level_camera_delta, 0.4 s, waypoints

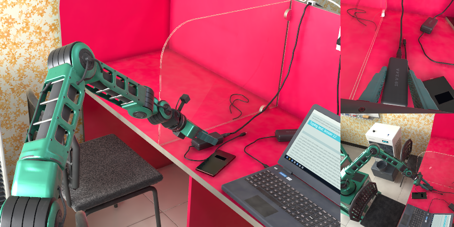R 170 972 1661, 67 59 44, 55 0 -84, 49. Camera 999, 1 47 88, 100 -3 0

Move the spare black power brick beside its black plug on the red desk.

R556502529500500500489
